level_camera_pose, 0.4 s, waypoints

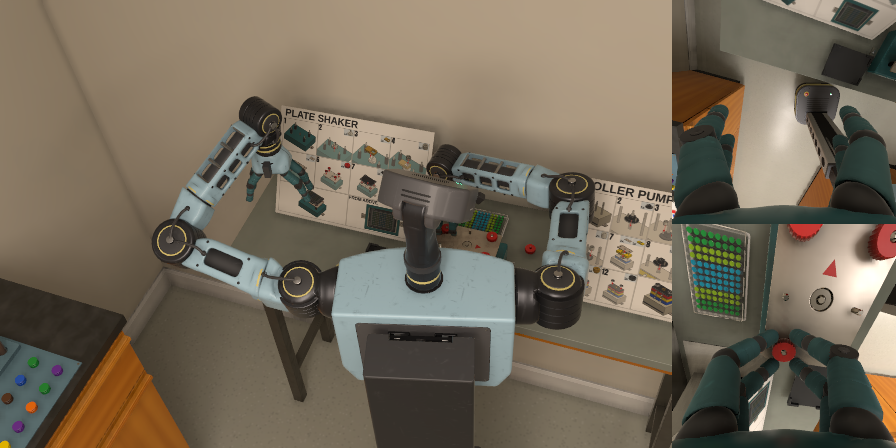R 85 1535 1317, 0 100 0, -19 0 -98, 10, tips 18 -13 131, 19 14 131, -19 14 131, -19 -13 131. L -288 1294 1255, 0 100 0, 99 0 -13, 112, tips 19 66 131, 19 -66 131, -19 -66 131, -19 66 131. Base. Camera 1638, -9 75 66, 99 12 0
R521884579500600500481500402010t500500500i500500500m500500500r500500500 L428823564500600500599500487112t500500500i500500500m500500500r500500500 B500500500

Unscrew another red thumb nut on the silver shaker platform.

R521884580500600500405500468011r500499501 L428823564500600500599500488112
